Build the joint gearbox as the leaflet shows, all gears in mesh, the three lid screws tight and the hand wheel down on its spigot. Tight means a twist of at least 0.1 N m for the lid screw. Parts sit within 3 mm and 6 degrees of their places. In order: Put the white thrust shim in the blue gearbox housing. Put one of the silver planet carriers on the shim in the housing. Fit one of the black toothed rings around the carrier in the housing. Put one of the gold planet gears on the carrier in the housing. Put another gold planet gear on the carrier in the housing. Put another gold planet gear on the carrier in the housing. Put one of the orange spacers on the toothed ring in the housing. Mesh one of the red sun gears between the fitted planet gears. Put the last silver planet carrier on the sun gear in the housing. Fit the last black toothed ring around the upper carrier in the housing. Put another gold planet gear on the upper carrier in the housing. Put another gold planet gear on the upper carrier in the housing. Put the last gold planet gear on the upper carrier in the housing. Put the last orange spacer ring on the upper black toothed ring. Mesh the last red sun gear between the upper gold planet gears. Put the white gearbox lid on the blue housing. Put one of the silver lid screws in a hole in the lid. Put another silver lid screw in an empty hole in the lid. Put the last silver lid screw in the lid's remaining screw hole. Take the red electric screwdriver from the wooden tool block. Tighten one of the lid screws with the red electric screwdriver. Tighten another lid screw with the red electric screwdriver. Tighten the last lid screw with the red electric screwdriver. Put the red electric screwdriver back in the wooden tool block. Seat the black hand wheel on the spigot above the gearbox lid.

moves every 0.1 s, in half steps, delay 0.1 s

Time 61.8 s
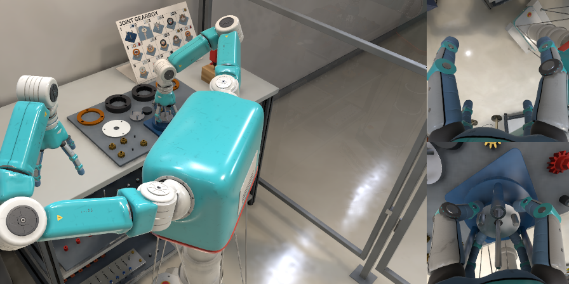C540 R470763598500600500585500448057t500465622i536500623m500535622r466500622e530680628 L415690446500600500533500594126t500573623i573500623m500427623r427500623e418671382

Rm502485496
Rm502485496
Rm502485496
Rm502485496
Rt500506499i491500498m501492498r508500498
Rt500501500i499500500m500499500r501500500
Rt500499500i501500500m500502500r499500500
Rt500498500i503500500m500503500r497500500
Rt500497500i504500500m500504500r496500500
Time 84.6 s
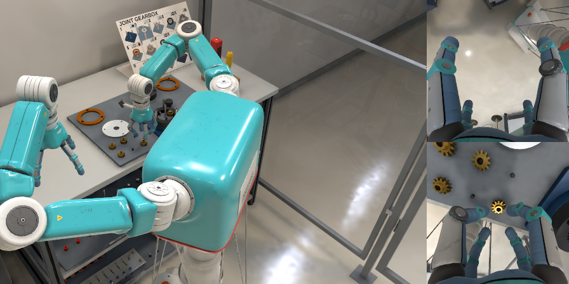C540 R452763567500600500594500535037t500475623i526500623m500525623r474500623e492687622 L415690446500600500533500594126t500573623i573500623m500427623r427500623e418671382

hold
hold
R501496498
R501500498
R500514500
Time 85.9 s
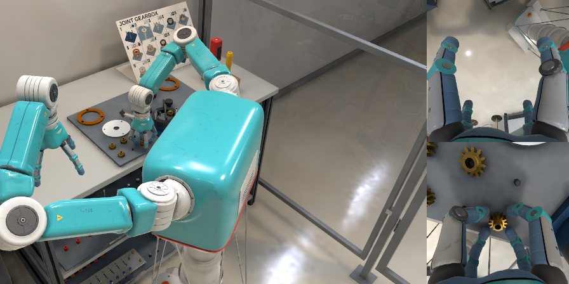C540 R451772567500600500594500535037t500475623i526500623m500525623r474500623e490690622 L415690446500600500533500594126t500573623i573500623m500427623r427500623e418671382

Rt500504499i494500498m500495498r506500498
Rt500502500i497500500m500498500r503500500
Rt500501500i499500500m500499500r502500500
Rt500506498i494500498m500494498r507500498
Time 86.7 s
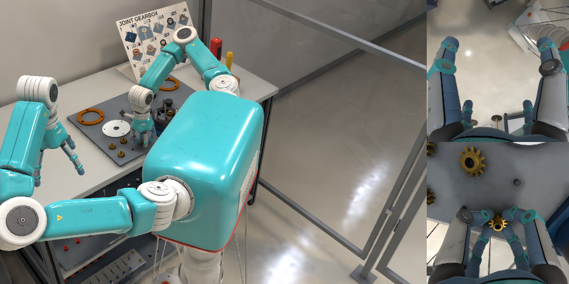C540 R451772567500600500594500535021t500483623i517500623m500517623r483500623e490690622 L415690446500600500533500594126t500573623i573500623m500427623r427500623e418671382

R500436500
R502418501i492500496
R503414499
R503414499
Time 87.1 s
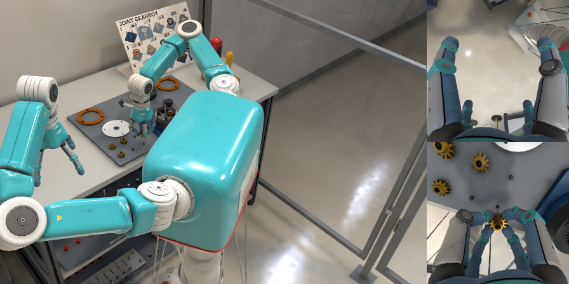C540 R451756567500600500594500535021t500483623i517500622m500517622r483500623e495682622 L415690446500600500533500594126t500573623i573500623m500427623r427500623e418671382

R503416504500498500500
R510424520500494500500
R518438542500490500500
R526462566500488500500
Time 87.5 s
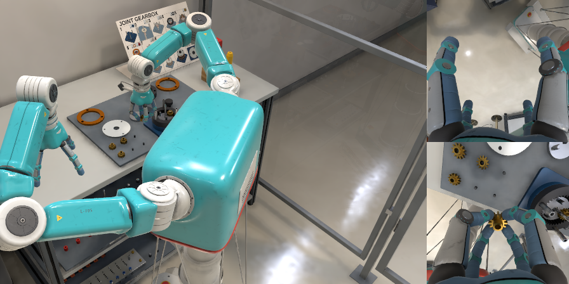C540 R453740572499600500592501539021t500483623i517500622m500517622r483500623e504675623 L415690446500600500533500594126t500573623i573500623m500427623r427500623e418671382

R533484584501488498500e589494518
R540494592501488498500
R541498590500488500500
R536512579500488500500
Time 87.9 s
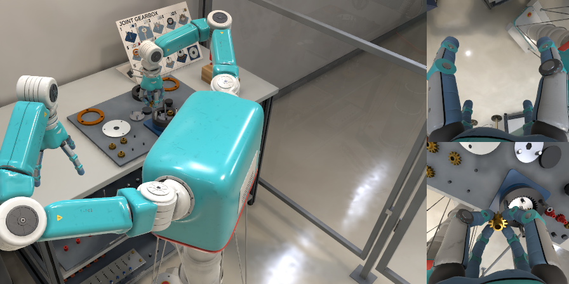C540 R461739592500600500588500548021t500483623i517500622m500517622r483500623e524675627 L415690446500600500533500594126t500573623i573500623m500427623r427500623e418671382

R528530566500490500500
R515546538500492500500
R505552513
R500544500
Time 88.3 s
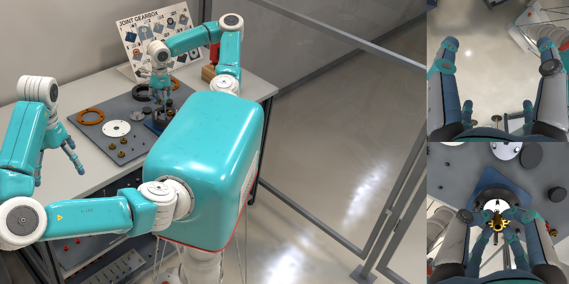C540 R465748601500600499585500553021t500483623i517500622m500517622r483500623e531678627 L415690446500600500533500594126t500573623i573500623m500427623r427500623e418671382

R499530497
R501514498
R500506500
R502504501
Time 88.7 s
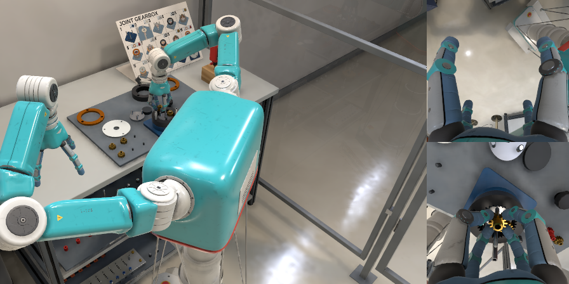C540 R465754601500600500585500553021t500483623i517500622m500517622r483500623e529680628 L415690446500600500533500594126t500573623i573500623m500427623r427500623e418671382

R502504501
hold
R501498498
hold
hold
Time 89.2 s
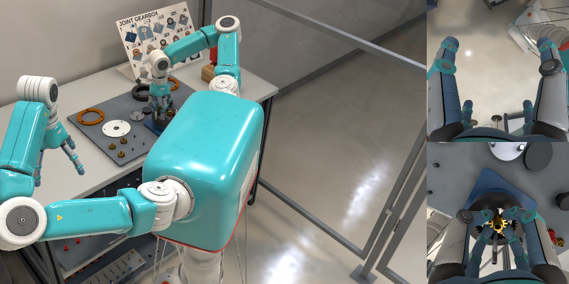C540 R465755601500600500585500553021t500483623i517500622m500517622r483500623e529680628 L415690446500600500533500594126t500573623i573500623m500427623r427500623e418671382

hold
R501500498500498500500
R502504496
R501506498
R500506500
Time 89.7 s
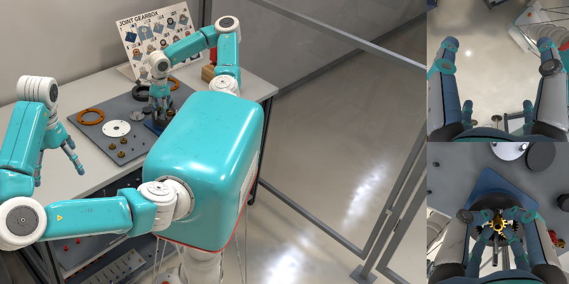C540 R465756601500600500585500553021t500483623i517500622m500517622r483500623e528681628 L415690446500600500533500594126t500573623i573500623m500427623r427500623e418671382

R500504500
R503504499
R503504499
R502504501
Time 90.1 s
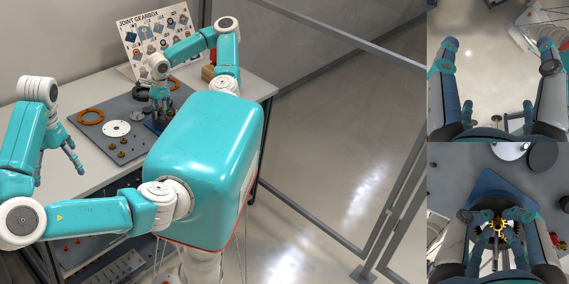C540 R465758601500600500585500553021t500483623i517500622m500517622r483500623e528681628 L415690446500600500533500594126t500573623i573500623m500427623r427500623e418671382

R500502500
R501500498
Rt500507497i491499496m500491497r510499496
R500498500t500508496i489499495m500489495r512499494
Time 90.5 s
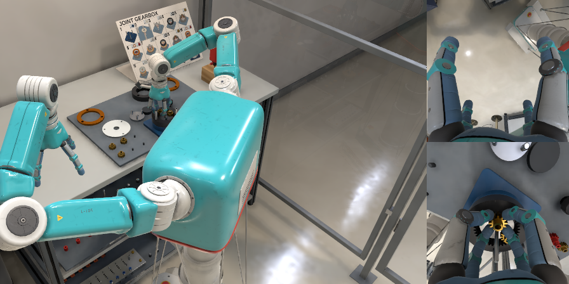C540 R465758601500600500585500553021t500483622i517500622m500518622r483500623e528681628 L415690446500600500533500594126t500573623i573500623m500427623r427500623e418671382

R502498501i488499495m500488495r512499494
Ri488499495r512499494
Rr512499494
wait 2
Rt500507497i491499496m500491496r510499496
Rt500503499i496500499m500496499r504500499
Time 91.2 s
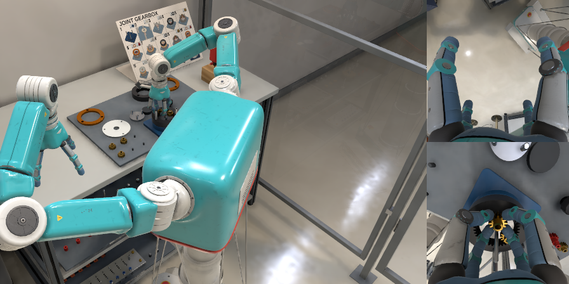C540 R465758601500600500585500553021t500483622i517500622m500517622r483500622e528681628 L415690446500600500533500594126t500573623i573500623m500427623r427500623e418671382

Rt500499500i501500500m500501500r499500500
Rt500498500i502500500m500502500r498500500
Rt500497500i503500500m500503500r497500500
Rt500496500i504500500m500503500r497500500
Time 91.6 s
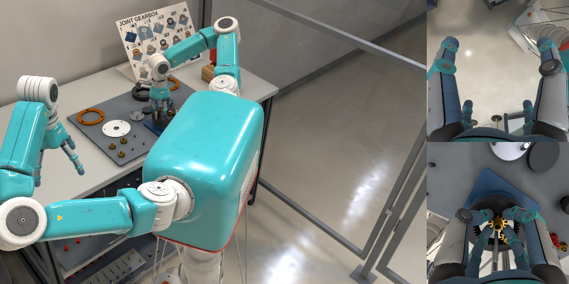C540 R465758601500600500585500553024t500482622i518500622m500519623r481500623e528681628 L415690446500600500533500594126t500573623i573500623m500427623r427500623e418671382

hold
Rt500496500i504500500
R501494498
R500466500i503500501
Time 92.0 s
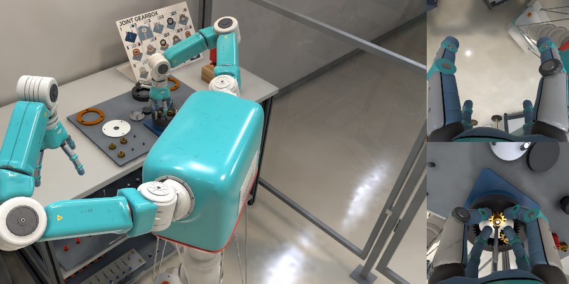C540 R465758601500600500585500553030t500478622i521500622m500522623r479500623e528681628 L415690446500600500533500594126t500573623i573500623m500427623r427500623e418671382

R500434500500498500500t500497501i503500501m500503500r497500500
R496420494500492500500r496500500
R487422485498484499500m500503500
R463446465500474500500m500502500
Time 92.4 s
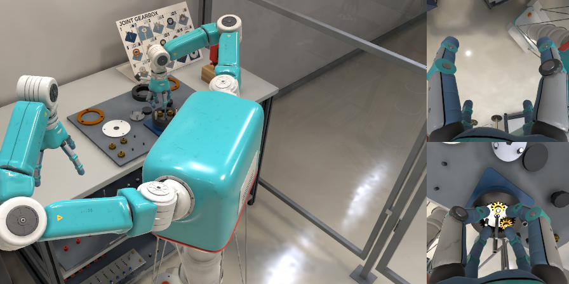C540 R464745600500600499582500557036t500475623i524500623m500524623r476500623e529678627 L415690446500600500533500594126t500573623i573500623m500427623r427500623e418671382

R439474442501466498500i501500500 L500498500
R424490431501464498500e391502493
R420496427500464500500e387500482
R423498424499464502500e389502472
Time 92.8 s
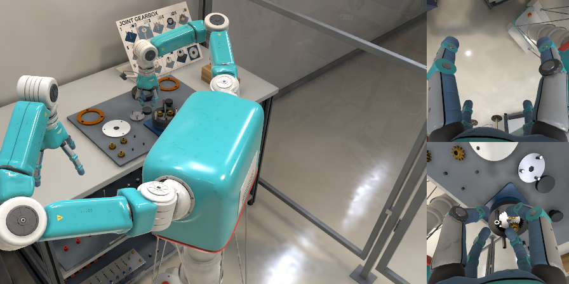C540 R450740587501600500565500576037t500475623i525500623m500525623r475500623e507678625 L415690446500600500533500594126t500573623i573500623m500427623r427500623e418671382

R428500424500464500500
R437510432500464500500
R448526447499466502500
R471546468499476502500
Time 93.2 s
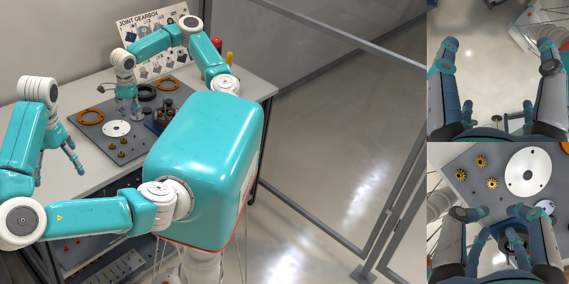C540 R434742572501600500542499591037t500475623i525500623m500525623r475500623e487681618 L415690446500600500533500594126t500573623i573500623m500427623r427500623e418671382

R492560489
R501566498501498503500
R503568499
R503562499500500500500
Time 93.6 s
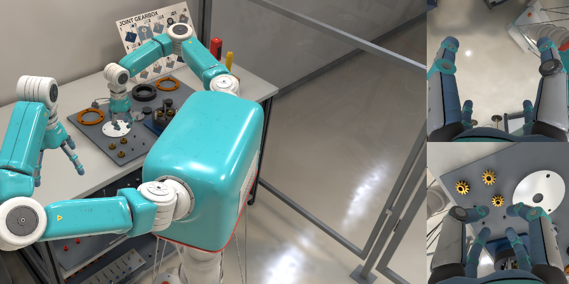C540 R432756569501600500535500594037t500475623i525500623m500525623r475500623e483689617 L415690446500600500533500594126t500573623i573500623m500427623r427500623e418671382

R503552499e492522498
R503528499
R502506501
hold
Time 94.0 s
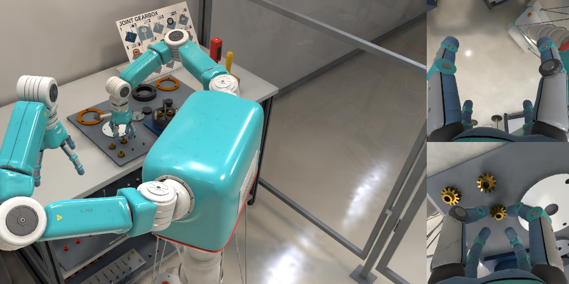C540 R432766569501600500535500594037t500475623i525500623m500525623r475500623e482692617 L415690446500600500533500594126t500573623i573500623m500427623r427500623e418671382

hold
R501510503
R501524503499500502500
R501526503
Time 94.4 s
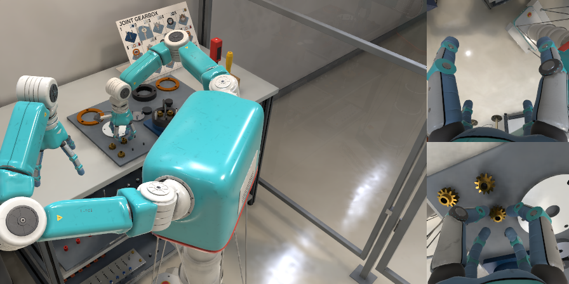C540 R432769569500600500535500594037t500475623i525500623m500525623r475500623e482693617 L415690446500600500533500594126t500573623i573500623m500427623r427500623e418671382

R500518500
R501506498
hold
hold
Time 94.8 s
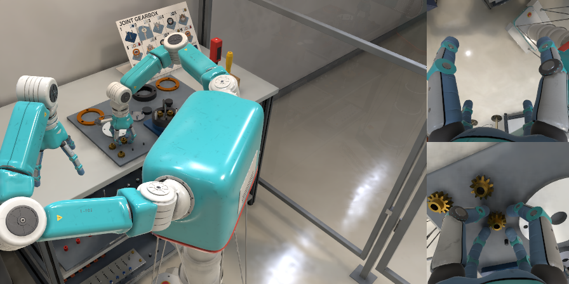C540 R432772569500600500535500594037t500475623i525500623m500525623r475500623e481695617 L415690446500600500533500594126t500573623i573500623m500427623r427500623e418671382

Rt500504500i496500500m500496500r504500500
Rt500511500i489500500m500489500r511500500
Rt500504498i495500498m500495498r506500498
Rt500502500i498500500m500498500r503500500
Rt500501500i499500500m500499500r501500500
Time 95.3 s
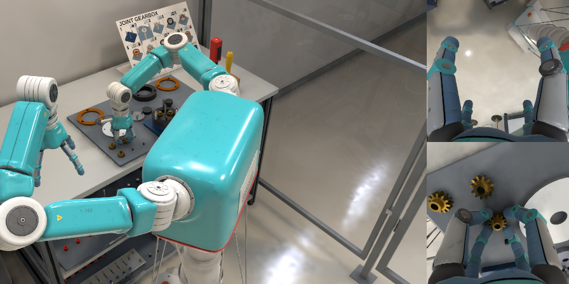C540 R432772569500600500535500594025t500481623i519500622m500519622r481500623e481695617 L415690446500600500533500594126t500573623i573500623m500427623r427500623e418671382

Rt500505499i494500498m500494498r507500498
Rt500509497i488500496m500488496r512500495
Rt500510496i487500494m500487494r514500494
R500492500t500508497i490500496m500490496r511500495
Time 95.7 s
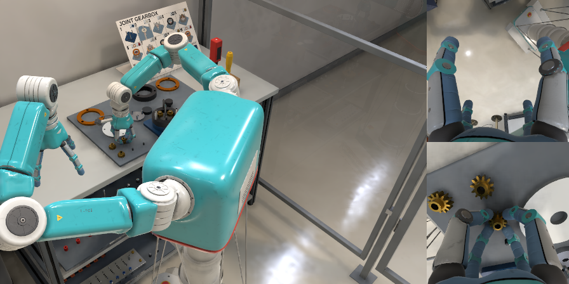C540 R432772569500600500535500594021t500483623i517500622m500517622r483500623e481695617 L415690446500600500533500594126t500573623i573500623m500427623r427500623e418671382

R500464500t500506498i493500497m500492497r508500497
R500432500
R503412499t500506497r508500496
R504404500t500507496i491500496m500491496r510500495
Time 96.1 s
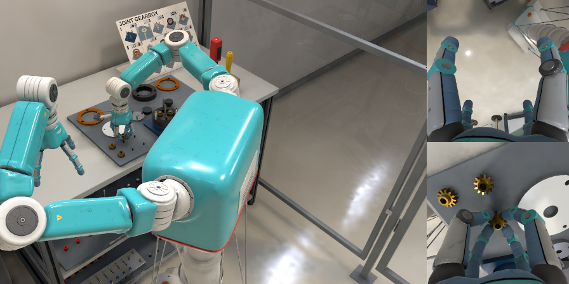C540 R432762569500600500535500594021t500483623i517500622m500517623r483500623e483689618 L415690446500600500533500594126t500573623i573500623m500427623r427500623e418671382

R504406502t500506497i492500497m500492496r509500496
R506414505
R531432519500504500500r508500497e541462513
R561452535500506500500e568468525
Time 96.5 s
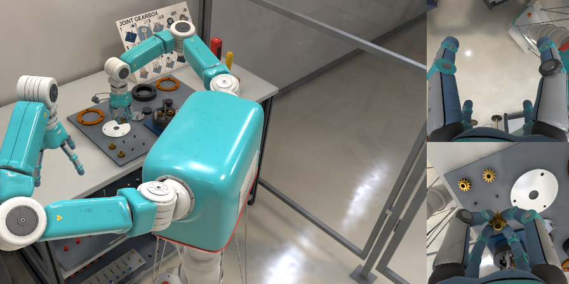C540 R433743571500600500535500594021t500483623i517500623m500517622r483500623e489680619 L415690446500600500533500594126t500573623i573500623m500427623r427500623e418671382

R581472549500508500500
R592486554500508500500
R595496556501508498500
R596498554501508498500
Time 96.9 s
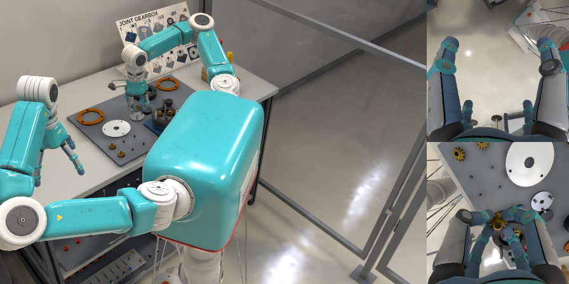C540 R451739582499600500541500591021t500483623i517500623m500517622r483500623e512677626 L415690446500600500533500594126t500573623i573500623m500427623r427500623e418671382

R595504552500506500500m500492497r508500496
R587514546500506500500i492500496
R557536529501506498500
R524556511501504498500
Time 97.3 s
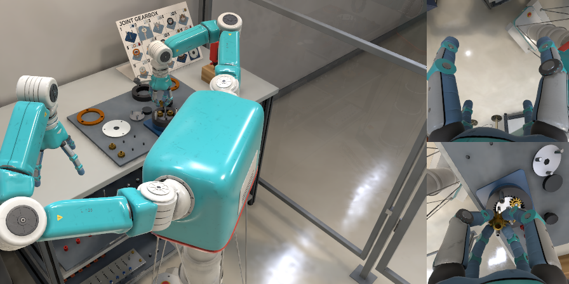C540 R470742592499600500546500589021t500483623i517500623m500517623r483500623e534677627 L415690446500600500533500594126t500573623i573500623m500427623r427500623e418671382

R504554502
R499538502
R500522500
R500510500
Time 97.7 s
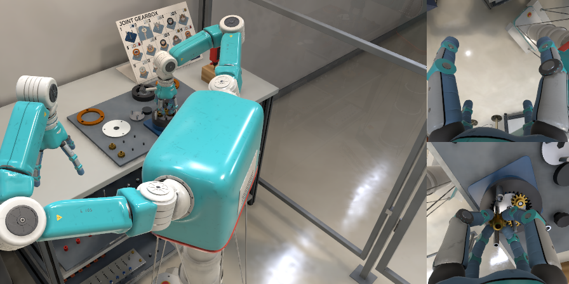C540 R472753593500600500546500589021t500483623i517500622m500517623r483500623e532680628 L415690446500600500533500594126t500573623i573500623m500427623r427500623e418671382

R500504500
R500504500
hold
hold
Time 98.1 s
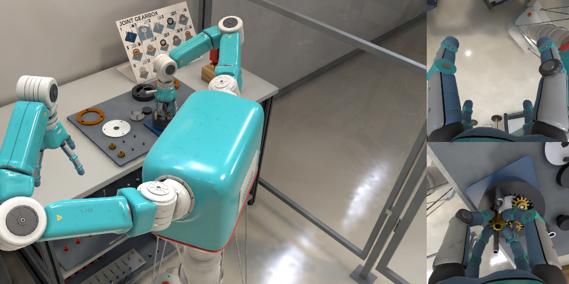C540 R471755593500600500546500589021t500483623i517500622m500517623r483500623e532681628 L415690446500600500533500594126t500573623i573500623m500427623r427500623e418671382

hold
R501498498
R503502499502502501500
R503506499504502502500
R503506499
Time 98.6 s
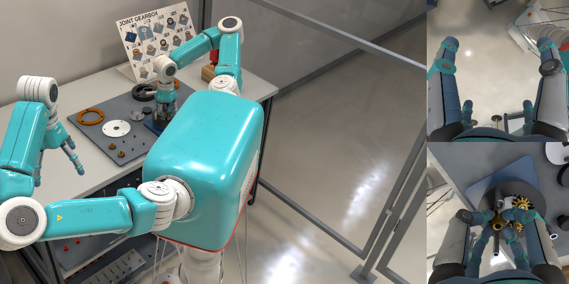C540 R471756593499600502547499588021t500483623i517500622m500517623r483500623e531681628 L415690446500600500533500594126t500573623i573500623m500427623r427500623e418671382

R501506498
R500506500
R502504501
R502500501
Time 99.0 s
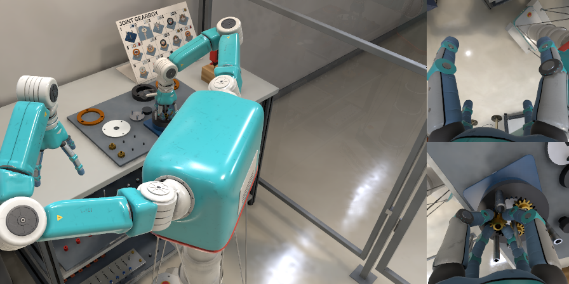C540 R471758593499600502547499588021t500483623i517500622m500517623r483500623e531682628 L415690446500600500533500594126t500573623i573500623m500427623r427500623e418671382

R502498501
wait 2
Rt500504498i494500498m500494497r506500498
Rt500502499i498500499m500498499r502500499
Rt500499500i501500500m500501500r499500500
R500498500t500498500i502500500m500502500r498500500
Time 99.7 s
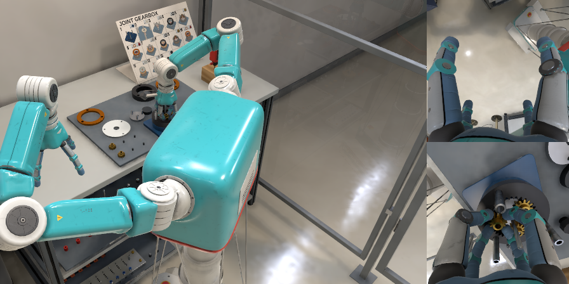C540 R471758593499600502547499588023t500482623i518500623m500518623r482500623e531682628 L415690446500600500533500594126t500573623i573500623m500427623r427500623e418671382

Rt500497500i503500500m500503500r497500500
Rt500496500i504500500m500504500r496500500
Rt500496500i503500500
Rr497500500
